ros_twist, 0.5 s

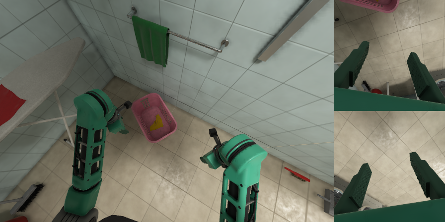R 310 -169 992, 0 0 -100, 72 -70 0, 71. L 330 261 993, 0 0 -100, -72 -70 0, 70. Base. Camera 254 16 1546, 35 10 -93, 27 -96 0

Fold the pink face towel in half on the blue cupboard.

right_twist: {linear: {x: 0.000, y: 0.000, z: 0.000}, angular: {x: 0.00, y: 0.00, z: 0.00}}
right_gripper: {position: 0.071}
left_twist: {linear: {x: 0.000, y: 0.000, z: 0.000}, angular: {x: 0.00, y: 0.00, z: 0.00}}
left_gripper: {position: 0.070}
cmd_vel: {linear: {x: -0.250, y: -0.078}, angular: {z: 0.560}}
